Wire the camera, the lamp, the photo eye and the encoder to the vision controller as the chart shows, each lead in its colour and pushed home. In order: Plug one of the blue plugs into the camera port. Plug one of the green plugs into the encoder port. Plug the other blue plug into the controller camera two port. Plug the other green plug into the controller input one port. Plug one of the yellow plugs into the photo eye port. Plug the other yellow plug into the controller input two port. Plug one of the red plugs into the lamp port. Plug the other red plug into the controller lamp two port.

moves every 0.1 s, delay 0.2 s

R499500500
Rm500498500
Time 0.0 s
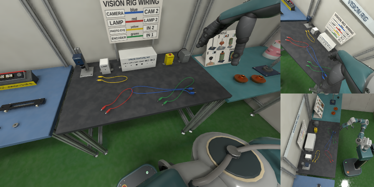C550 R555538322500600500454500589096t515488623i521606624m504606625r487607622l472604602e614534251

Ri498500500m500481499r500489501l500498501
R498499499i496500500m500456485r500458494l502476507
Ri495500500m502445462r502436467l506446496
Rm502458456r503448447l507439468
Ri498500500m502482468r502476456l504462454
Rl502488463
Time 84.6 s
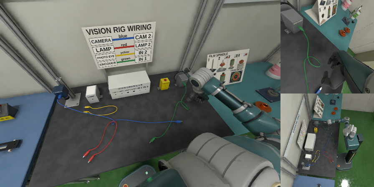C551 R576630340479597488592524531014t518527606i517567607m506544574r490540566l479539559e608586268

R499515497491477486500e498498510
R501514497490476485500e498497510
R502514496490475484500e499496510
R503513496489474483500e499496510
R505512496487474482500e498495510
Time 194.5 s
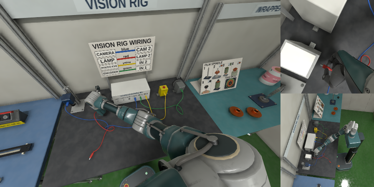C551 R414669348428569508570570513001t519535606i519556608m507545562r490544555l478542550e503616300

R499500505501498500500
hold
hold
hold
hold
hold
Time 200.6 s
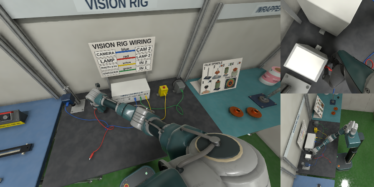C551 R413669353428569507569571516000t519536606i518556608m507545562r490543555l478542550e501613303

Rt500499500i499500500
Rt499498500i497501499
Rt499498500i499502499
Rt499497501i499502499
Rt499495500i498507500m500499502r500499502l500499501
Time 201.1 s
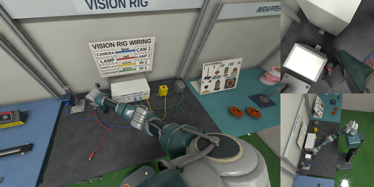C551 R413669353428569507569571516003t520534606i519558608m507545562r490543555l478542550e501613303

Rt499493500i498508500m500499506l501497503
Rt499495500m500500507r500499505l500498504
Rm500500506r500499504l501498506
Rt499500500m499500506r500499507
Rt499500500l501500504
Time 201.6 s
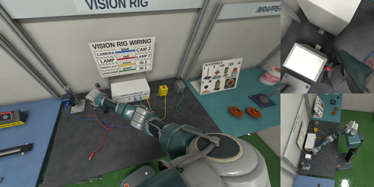C551 R413669353428569507569571516013t518527607i517567608m507544568r490541559l478540554e501613303

Rm500499504r500499504l500500502
Rm500500502r500500502l500500502
Rm500500501
R501498498
R507492497
R515485495
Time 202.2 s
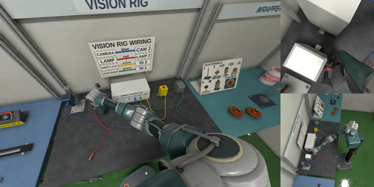C551 R413669353428569507569571516013t517527607i517567608m506544574r490540566l478539559e501613303

R523477486501497500500
R526471477502494500500
R524473473503492500500
R520479473504491500500
R514486474506488499500e524505501
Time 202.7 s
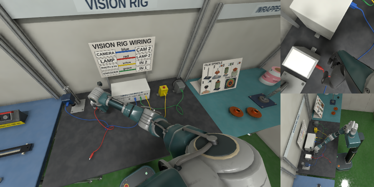C551 R421660348428569505568570520013t517527607i517567608m506544574r490540566l479539559e512618303

R509491477506486499500
R504496485504490500500
hold
R499499498500499500500
hold
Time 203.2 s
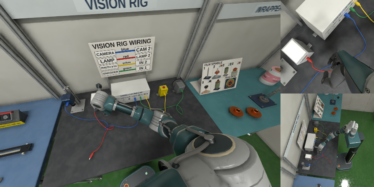C551 R428653337428569498563567538014t517527607i517567608m506544574r490540566l479539559e523621303

R500499499500499500500t500502500i500498500
R501498496502496500500t500503499i500497499
R501496491504492500500t500502500i500498500
R501494486505488500500t500501499i500498499
R501493483506485500500t500499500i500499500
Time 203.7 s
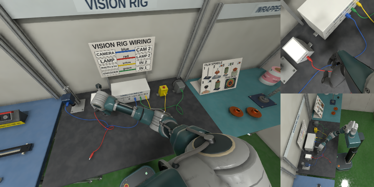C551 R428652336428569496562567541011t517528607i517566608m506544574r490540566l479539559e524621303

R501493481507483500500t500501499i500498499
R501494482508483500500t500500501i500500501
R501494482508483500500
R501494482507483500500e511495507
R500495481507483500500
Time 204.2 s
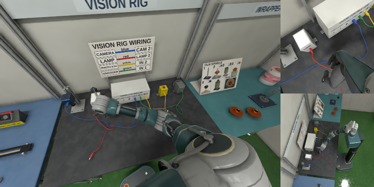C551 R429649328430570485548561563009t517530606i518564607m506544574r490540566l479539559e529620304

R499496481507483500500i500500499
R499496481507483499500
R499496482507483500500
R499498482507483500500t500500499
R499498482507483500500
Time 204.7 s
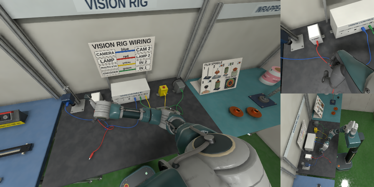C551 R429647318437573474526551582010t517529607i518565608m506544574r490540566l479539559e534618306

R499499483508483500500
R498499484508483500500e505493507
R498499483507483500500
R498499483507483500500
R498500483507483500500
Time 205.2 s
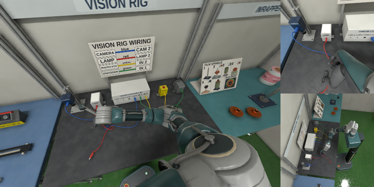C551 R429646310447577466498539592010t517529606i518565607m506544574r490540566l479539559e537616308

R498501483507483500500
R497502482507483500500
R496502482508483500500
R496503483508483500500e498494506
R497504483507483500500
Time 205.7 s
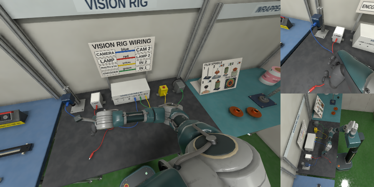C551 R429647301458582461470527591010t517529606i518565607m506544574r490540566l479539559e538614310

R497505483507483500500
R497506482507483500500
R497508482507483500500
R496509482507483500500
R496509483508483500500
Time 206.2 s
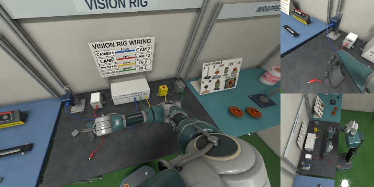C551 R427649293470588462443515581010t517529606i518565607m506544574r490540566l479539559e536612313

R495510484508484500500e492494505
R496511485507484500500
R496512485507483500500
R497513486507483500500
R498516485507484500500
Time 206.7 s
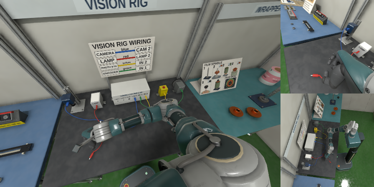C551 R426655285481592467421506561010t517529606i518565607m506544574r490540566l479539559e533610314

R498525485506486500500
R497533486505489500500
R498533489504493500500
R500526492502495500500e496505495
R501515496
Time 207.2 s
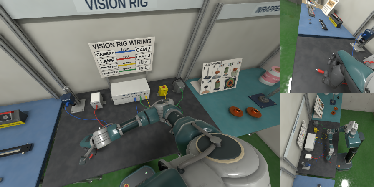C551 R425667278490596474408500538010t517529606i518565607m506544574r490540566l479539559e529611313

hold
hold
hold
R499503499
R499507499
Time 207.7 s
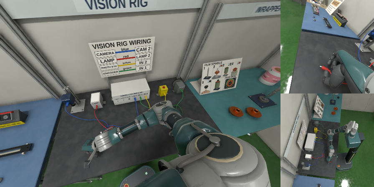C551 R425674276491596475406500534010t517529606i518565607m506544574r490540566l479539559e528613312

R500509499
R500508499
R500507499
R499507499
R499506499
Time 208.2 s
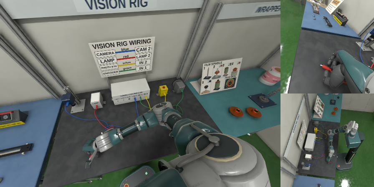C551 R425677277491596475406500534010t517529606i518565607m506544574r490540566l479539559e528614311

R499505499
hold
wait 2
R500501499t500504501i500496501
hold
Ri500495500
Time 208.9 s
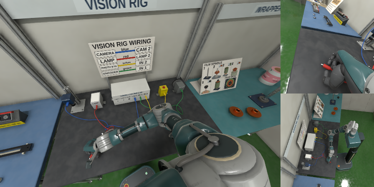C551 R425679277491596475406500534010t517529606i518565607m506544574r490540566l479539559e528615310

Rt500502500i501495500
Rt500502500i501495500
Ri501495500
Rt500498500i500499500
Rt500501499i500498498m500500499r500500499l500500499
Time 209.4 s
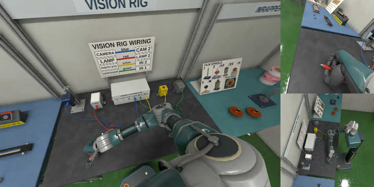C551 R424679277491596475406500534003t518534606i519559608m506544574r490540566l479539559e528615310

R500500499t500502498i500497498m500500497r500500497l501500497
R501497499t500504498
R500493499t500503499i500496499m500500497r500500497
R499491499t500501500i500497499m500500497r500500497l500500498
R499490499i500498499m500500497
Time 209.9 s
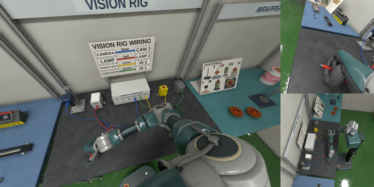C551 R425679277491596475406500534001t518534605i518557607m506544572r490540564l479539557e528615310

R500490499m500500497r500501498l500501498
R500492499m500500499
hold
hold
hold
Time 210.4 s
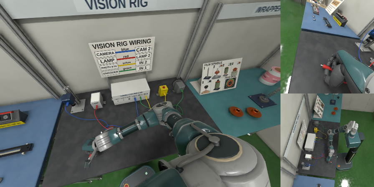C551 R425674277491596475406500534001t518534606i518558608m506544568r490541560l479540554e528613311

hold
R502490500499503500500t500502499i500497499l500500501
R506479503498507500500t500505498i501494498m500500499l500501500e508495505
R509472506497511500500t501507497i502493497m500501498r499501498l500501498
R511472507496513500500m500500497
R512478507495514500500t501509496i501492496m500500497r500501497
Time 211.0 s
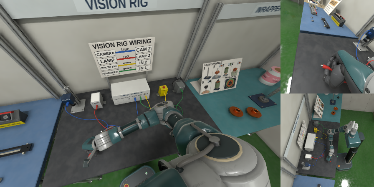C551 R426670278489596474408500539001t518534606i518557608m506544568r490541560l479540555e530613312

R512485508495515500500t501510495i501490495m500501497l500501498
R513489509494516500500t501512494i501489493r500501498
R513490509494516500500t501507496i501493496
R514491509495515500500e515501498
R514492509495515499500t501507497
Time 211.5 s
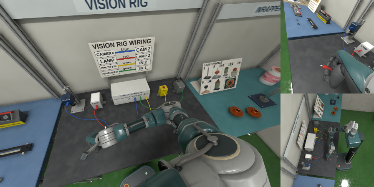C551 R432660282482593469421505561001t517535606i519556608m506545563r490543557l478542551e539613311

R515492510495516500500r500500499
R516492511495516500500
R516494511495515500500
R515494511494515500500
R514494511494515500500
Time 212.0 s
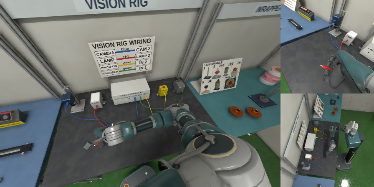C551 R440655288472590467441511580001t517535606i519556608m506545563r490543556l478542551e547614309

R515495511495516500500
R516495511495516500500e514497497
R516496511495516500500
R515496512495515500500
R514497512494515499500
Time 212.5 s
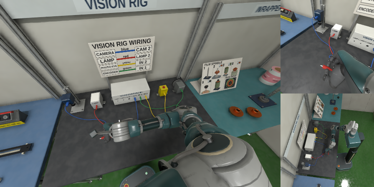C551 R448652294462586467466520592001t517535606i519556608m506545563r490543556l478542551e555614306

R514497512494515500500
R514498511495516500500
R513499511495516500500
R512499511495515500500
R511499511495515500500
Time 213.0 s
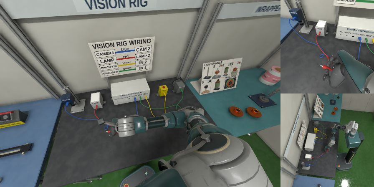C551 R455650301453583470492530595001t517535606i519556608m506545563r490543556l478542551e561614304

R511500511495516500500e506498498
R510501512494516500500
R509501513494515500500
R508502513495515499500
R507502514495516499500
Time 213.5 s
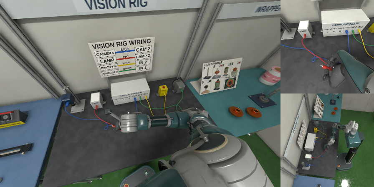C551 R461650308445580476519539590001t517535606i519556608m506545563r490543556l478542551e564614302

R507502515495516500500
R507503515495516500500
R506504516495516500500
R505504517495515500500e498500501
R504504519495515500500
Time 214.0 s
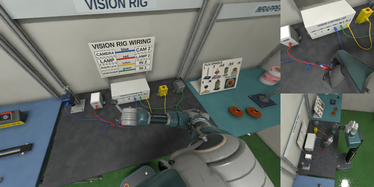C551 R465651317440578485543548577001t517535606i519556608m506545563r490543556l478542551e564615300

R504504519495516500500
R503505519494516500500
R503507520494515500500
R501507521495515500500
R501507521495516500500
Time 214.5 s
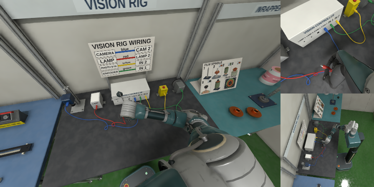C551 R467654327436577495562555556001t517535606i519556608m506545563r490543556l478542551e562617300

R500506521495516500500
R499507521495516500500
R499508522496514500500e487501505
R499510524496513500500
R497515528497510500500
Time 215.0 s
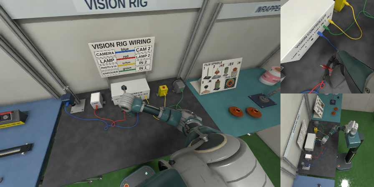C551 R468658339436577505574560531001t517535606i519556608m506545563r490543556l478542551e555619300

R494519529498507500500
R494518525499504500500t502509496
R496513518499503500500t502510495i502491495
R498506509t502512494i502490494
Rt502511495i502491495
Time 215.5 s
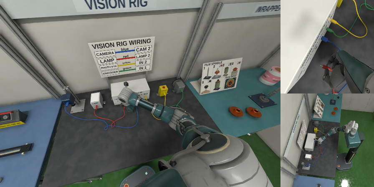C551 R466666354437577511578561516001t517535606i519556608m506545563r490543556l478542551e547619303

Rt501507497i501493497m500500499
hold
Ri501493496
hold
hold
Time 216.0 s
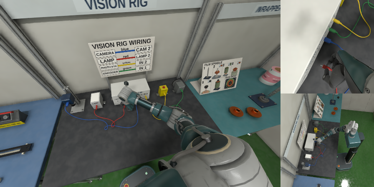C551 R466668356437577512578561514001t518535606i518556608m506545562r490543556l478542551e546619304

R499499501
R499500504
R498500506500501500500
R498500507
R497500508
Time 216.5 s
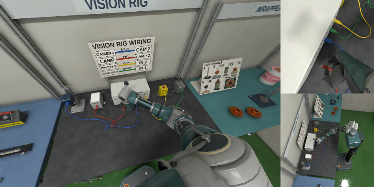C551 R466668357437577512578561514001t518535606i518556608m506545562r490543556l478542551e545619304

R497500508499500500500
R498500506
R499499504
hold
hold
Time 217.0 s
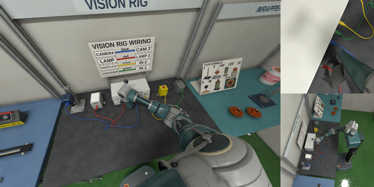C551 R465668362437577511578561513001t518535606i518556608m506545562r490543556l478542551e542618305

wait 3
R500500500
R500499500500499500500
R500498500
R500498501e500496504
R499499501
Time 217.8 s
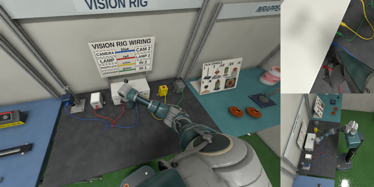C551 R465668363437577511578561513001t518535606i518556608m506545562r490543556l478542551e542618306

R499499501
R499499500t501508496m500500501
R499499501
Rt501507497
R499499501
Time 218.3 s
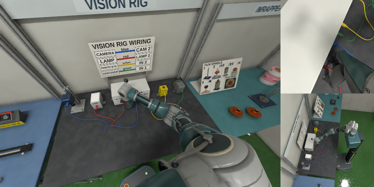C551 R465668363437577511578561514001t518535606i518556608m506545562r490543556l478542551e542617307

R499499502t502509496i502491495
Rt502510495i502490494
R499498502t502512494i502488493
R499498503t503514493i503487492
Rt503515491i502486490
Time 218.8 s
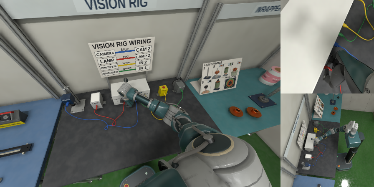C551 R464668364437577511578561514001t517535606i519556608m506545563r490543556l478542551e541617307

Ri500484489
Ri503485490
Rt504515491
hold
hold
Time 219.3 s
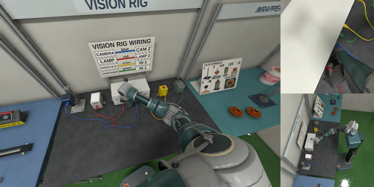C551 R464668365437577511578561514000t517536606i519556608m506545563r490543556l478542551e541617308

hold
R499499502
R499499504
R499499505
R499498505
R499498506
R498498507
hold
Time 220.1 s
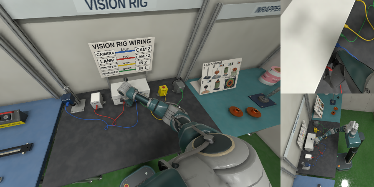C550 R464668366437577510578561514000t517536606i519556608m506545563r490543556l478542551e540616309

R498499505
hold
R498498505
hold
hold
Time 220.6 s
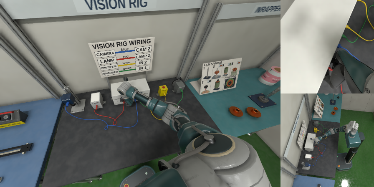C550 R464668367437577510578561513000t516536606i519556608m506545563r490543556l478542551e539616309

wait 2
R499498503
R499499501
R500499499
R500499498
R500499497
R501499496
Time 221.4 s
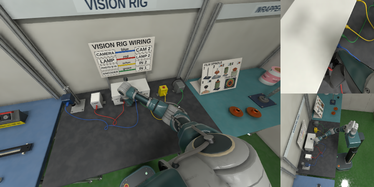C551 R464668366437577511578561514000t517536606i519556608m506545563r490543556l478542551e540616308

hold
hold
hold
hold
hold
Rt501508496i501492495
